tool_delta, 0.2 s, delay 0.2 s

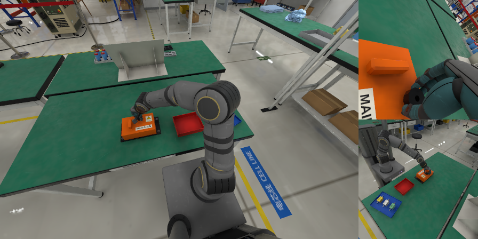R -229 549 404, 2 100 0, -80 1 60, 23, tips 13 22 104, 18 57 105, 3 58 105. Base. Head -14 54. Camera 623, 0 81 58, 100 0 0

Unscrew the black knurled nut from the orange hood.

R499499498499500393485t502526490i499483494m501489496 B500500500 E500500
